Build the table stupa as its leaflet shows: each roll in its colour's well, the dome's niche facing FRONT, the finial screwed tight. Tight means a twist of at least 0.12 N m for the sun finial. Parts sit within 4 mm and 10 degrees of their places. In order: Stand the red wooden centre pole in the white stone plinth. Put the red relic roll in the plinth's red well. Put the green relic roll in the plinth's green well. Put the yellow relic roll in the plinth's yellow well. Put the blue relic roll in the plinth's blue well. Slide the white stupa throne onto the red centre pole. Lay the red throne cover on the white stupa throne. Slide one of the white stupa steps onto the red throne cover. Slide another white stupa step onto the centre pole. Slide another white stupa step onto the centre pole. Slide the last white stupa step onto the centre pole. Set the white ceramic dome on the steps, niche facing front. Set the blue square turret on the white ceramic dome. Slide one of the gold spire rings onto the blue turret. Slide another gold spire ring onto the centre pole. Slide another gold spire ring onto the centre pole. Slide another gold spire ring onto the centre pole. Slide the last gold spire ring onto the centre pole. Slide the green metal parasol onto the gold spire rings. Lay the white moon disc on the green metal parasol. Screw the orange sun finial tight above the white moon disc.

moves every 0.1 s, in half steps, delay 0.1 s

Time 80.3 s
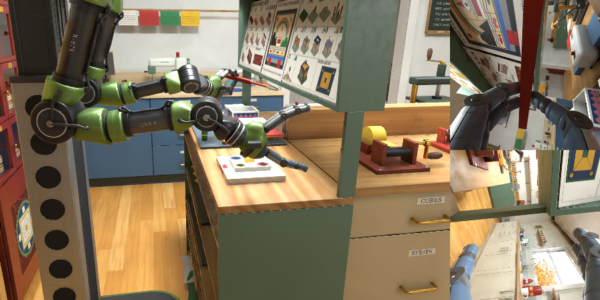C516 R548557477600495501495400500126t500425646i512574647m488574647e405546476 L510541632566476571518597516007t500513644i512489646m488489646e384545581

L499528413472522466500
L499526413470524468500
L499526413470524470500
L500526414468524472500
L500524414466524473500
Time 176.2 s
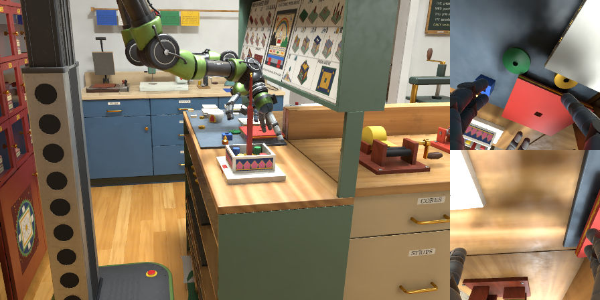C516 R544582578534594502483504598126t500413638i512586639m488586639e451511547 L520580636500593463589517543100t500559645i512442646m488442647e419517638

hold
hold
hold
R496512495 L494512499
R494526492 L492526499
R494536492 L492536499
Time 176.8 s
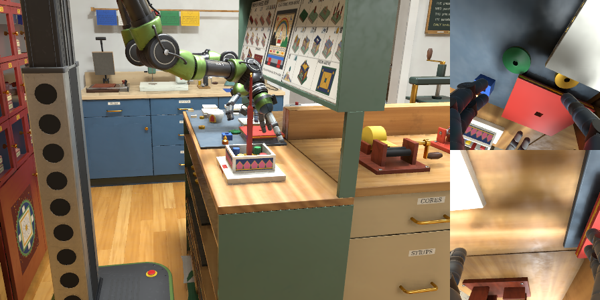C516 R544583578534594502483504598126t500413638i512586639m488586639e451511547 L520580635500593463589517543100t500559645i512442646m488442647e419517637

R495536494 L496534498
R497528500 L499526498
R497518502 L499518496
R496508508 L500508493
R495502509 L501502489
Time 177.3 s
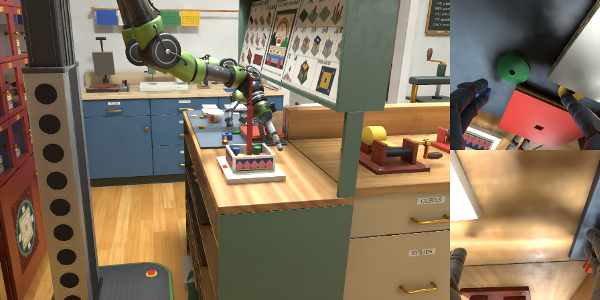C516 R543589577534594502483504598126t500413638i512586639m488586639e452511548 L519586635500593463589517543100t500559645i512442646m488442647e419517638

R494498512 L500500487500502500500
R494498512 L501500484
R494498512 L499500486
R495498514 L499500486
Ri500503498m500503498 L500500487t500499501
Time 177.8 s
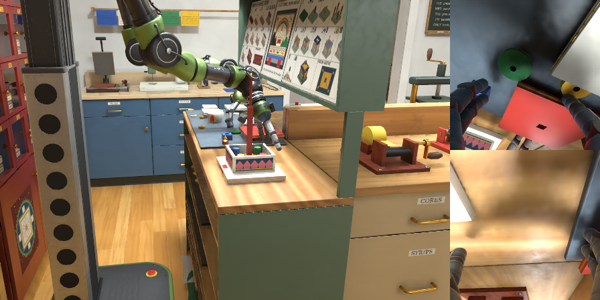C516 R542589580534594502483504599126t500413638i512583641m488583641e453510549 L520587633500593464589517543102t500561645i512442646m488442647e419517637

Ri500505497m500505497 Lt500498501
Ri500507496m500507496 Lt500497501
Ri500509495m500509495 Lt500496501
Ri500510494m500511494 Lt500495501
Ri500511494m500512494
Ri500512493m500512493 Lt500495501
Ri500513493m500513493 Lt500494501
R498490507i500513493m500513492 L500490493
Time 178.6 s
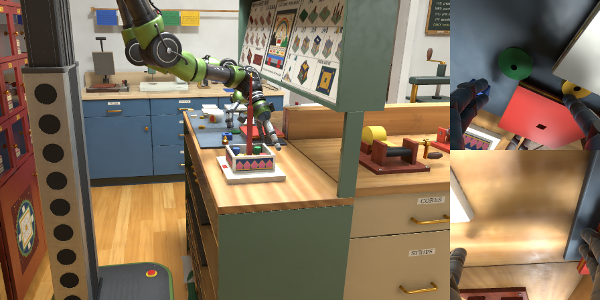C516 R542589580534594502484504599126t500413638i512581641m488581641e453510549 L520587633501593464588517544103t500561645i512442646m488442647e419517637

R497472510i500514493m500514492 L500472493t500494502
R496448508i500514492m500514492 L495450491t500493502
R491426505i500514492m500514492 L492426486
R480414490m500515491 L481414469
R468410469i500514491 L471412449t500492501
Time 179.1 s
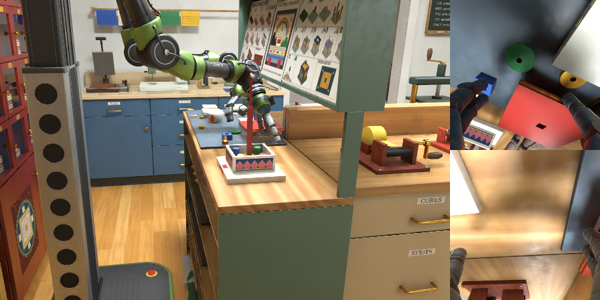C516 R542581580534594501483505599126t500413638i512584641m488583641e451511548 L519579633500593464588517545102t500561646i512442646m488442647e418517637

R460412448i500514491m500515491 L461414429
R456414436i500515490m500516490 L459414418497504500500
R458414432 L461414414t500492501
R463412432i500515490 L469414413t500492501
R474408434m500516489 L477410414
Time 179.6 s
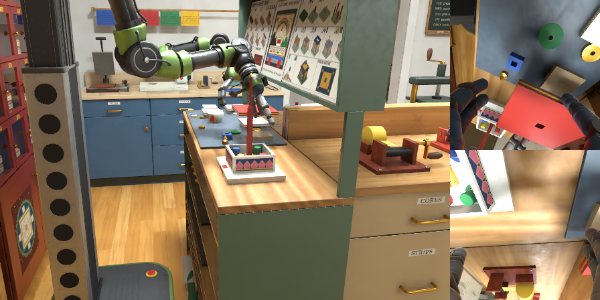C516 R534564567534594501483505598126t500413638i512585640m488584640e439516538 L512561620501594465587517546101t500560646i512442646m488442647e410518635

R483404435 L485406415
R490402437503498500500i500515490 L491400416
R495400438 L495398418
R499398440m500516489 L499398420
R505398441i500515490 L503400422
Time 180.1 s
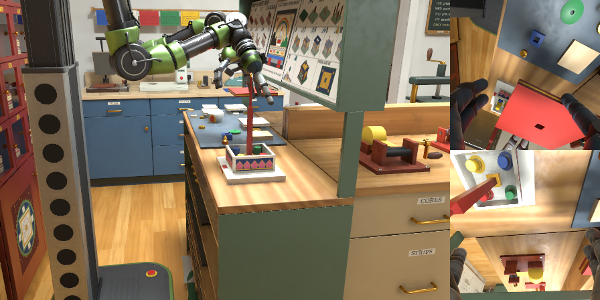C516 R531545552534594502482504598126t500413638i512585640m488585640e434517533 L509542605501594465587517547101t500560645i512442646m488442647e413518633

R508398441 L506400422t500492501
R509398443m500516489 L507398424499506498500
R507402440i500515489 L508398421
R506408435 L508400416
R500418424502498499500 L505412405
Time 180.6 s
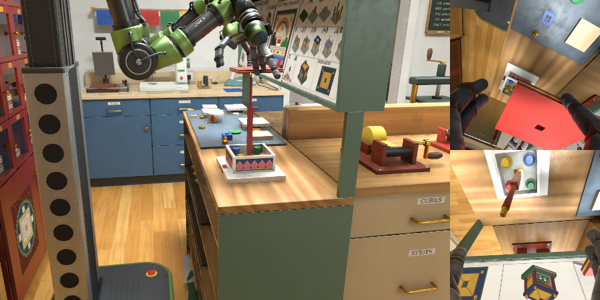C516 R533524538534594503482504598126t500413638i512586639m488586639e439517532 L510522591501594465587516547100t500559645i512442646m488442647e425515627

R494430414 L500426394
R488448406i500514491 L491446383
R485466401 L485464378
R480486399 L479484377496506498500
R475504398 L472502378
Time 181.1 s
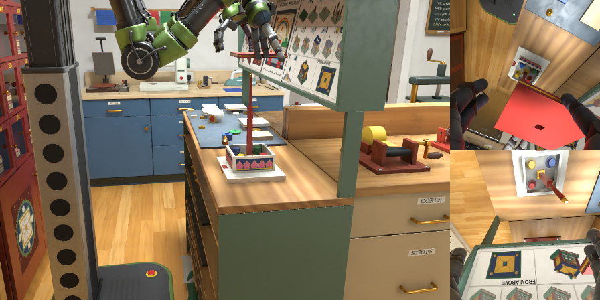C516 R533513520534594503482503598126t500413638i512586639m488586639e443516529 L510511573501594465586516547101t500559645i512442646m488442647e435510617

R471516406i500514491 L470516385
R471524419 L470524399
R473524438 L475524415
R479522456 L480520435
R485516474 L486514453
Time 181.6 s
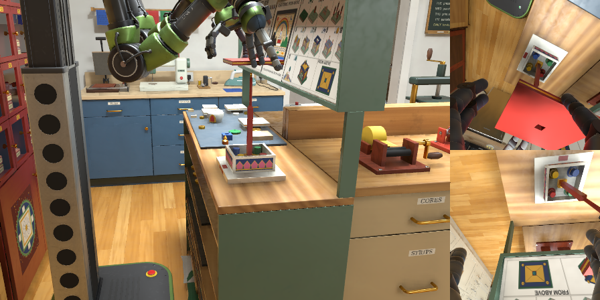C516 R527517498535594503482503598126t500413638i512586639m488586639e437517524 L504515551501594465586517548101t500560645i512442646m488442647e434509609

hold
hold
Ri500515491 L496496488t500492502
Rm500516489
hold
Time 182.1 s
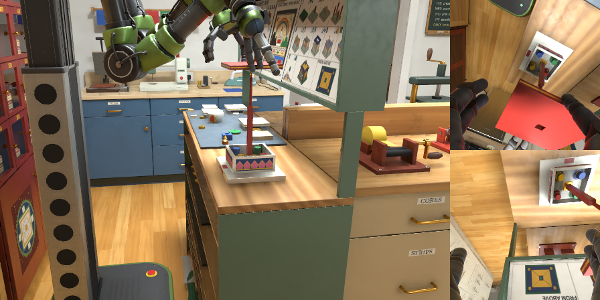C516 R526519495535594503482504598126t500413638i512586640m488586639e435517524 L503517548501594465586517548101t500560645i512442646m488442647e433508607

hold
R497502502505500504500 L501494482498510501500
R498510494508500507500i500515489 L506496475501510504500t500490501
R501524494 L506508475501510504500
R500538500504500505500m500517489 L503526480
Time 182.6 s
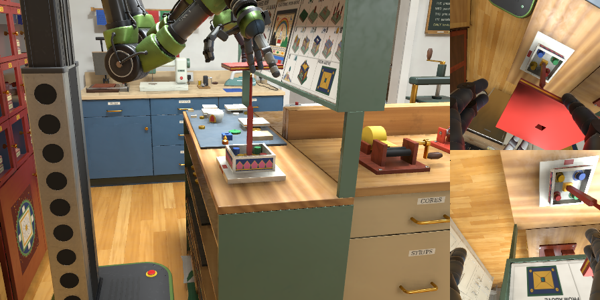C516 R526520493533594504482502598126t500413638i512585640m488585639e436517524 L503517546499594466586518548101t500560646i512442646m488442647e434508606

R498560507 L499550486
R496576511i500516489 L497570490
R494588512 L497584490
R493592510 L497590490
R493586510 L499582488
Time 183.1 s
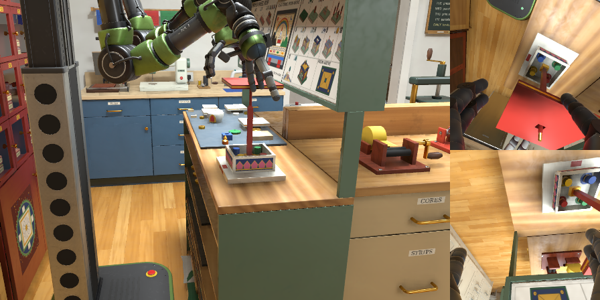C516 R527532492531595504483501598126t500413638i512585640m488586640e431518524 L504528545498594467586518547100t500559646i512442646m488442647e432509608

R494576512 L500572487
R494560512i500516489m500517488 L500554487
R495548514 L499544488
R495548514 L499544488
R494558515 L499556488
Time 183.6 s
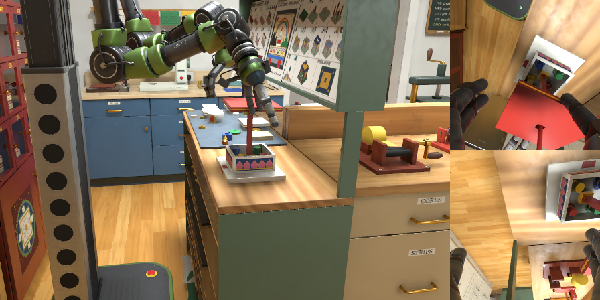C516 R527547492531595504482502598126t500413638i512585640m488585640e425518526 L504543545498595467586518547100t500559645i512442646m488442647e428511611

R495574514m500518487 L499572488
R494586512i500517488 L498584491
R496592511 L500588490
R496594511 L500588490
R496590511m500518487 L499582488
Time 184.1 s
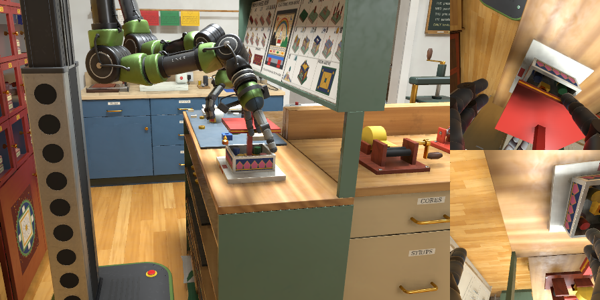C516 R527564492531595504482501598126t500413638i512586639m488586640e422518526 L504561545498595467586519547100t500559645i512442646m488442647e426512613

R496582511 L497576490
R496564511 L499560488
R496546511 L499542488
R496526511i500516489 L500522487
R496514511
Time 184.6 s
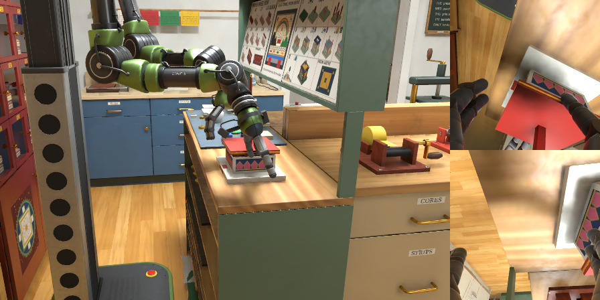C516 R527579492531595504482501598126t500413638i512587639m488587639e422518526 L504575545498595467586519547100t500559645i512442646m488442647e426513613

R498506504m500516488 L501498494
R499500496 L500494503
R500494490i500515490m500515489 L496490511
R500486487i500512492 L494484515
R499472486i500508494m500508494 L492472516t500494501
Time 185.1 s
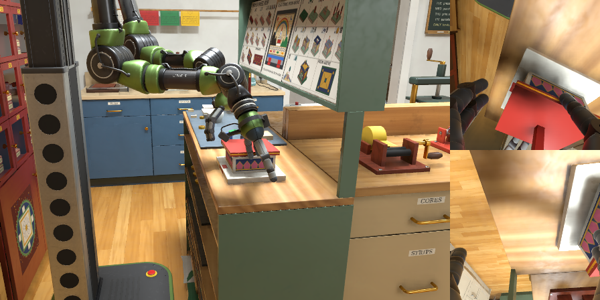C516 R527580491531595505482501598126t500413638i512593635m488593635e423518526 L504576546498594467587518546098t500557646i512442646m488442647e425513614

R499464486i500504497m500504497 L492464516t500497501
R500468490i500500499m500493505 L494472512t500501500
Ri500491506m500490506 L496484508t500506499
Ri500488508m500489507 Lt500507499
Ri500490507
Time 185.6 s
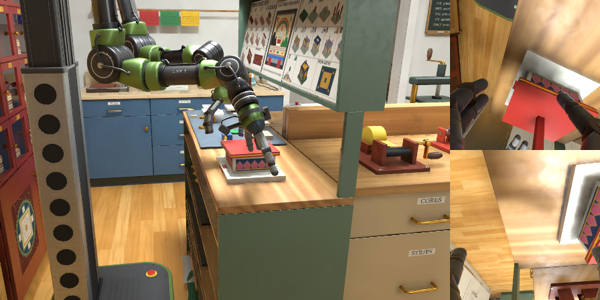C516 R527575488531595505482500598126t500413638i512595634m488591636e424518526 L503571549498594466588518544096t500555646i512442646m488442647e423514617

Ri500493504
hold
hold
hold
R497498502 L497498502
R497498502
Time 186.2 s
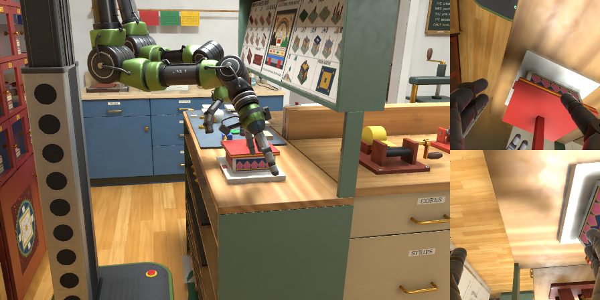C516 R528575488531595505482500598126t500413638i512586639m488586639e424518526 L503571549498594466588518544100t500559646i512442646m488442647e423514617

hold
L497498502
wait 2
R480490490t500499499i500502499m500501499 L498486514
R462482476 L500478530
R434468457501502502500 L506480564500496500500
R415460445504504505500 L509490594502490499500t500503499i500498500m500498500
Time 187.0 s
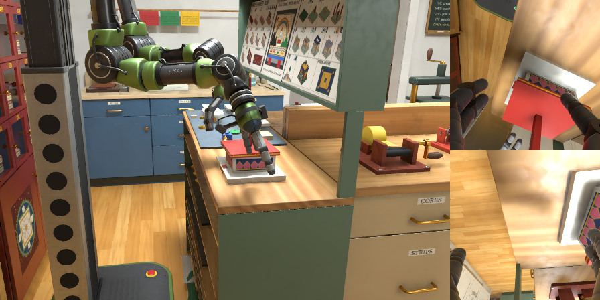C516 R524573486531595505482500598126t500412637i512587639m488587638e422518527 L503569552498594466588518544100t500559646i512442646m488442647e422514618

R401458437507508512500 L515500617504476499500
R394468438510510520500 L517506628506464498500t500504500i500496500m500496500
R394496448511512524500 L520506631508452497500t500506500i500494500m500494500
R396528464514512525500 L520506631510446497500t500503500i500496500m500497500
R409566487514512525500 L518506632512442499500t500508500i500491500m500491500
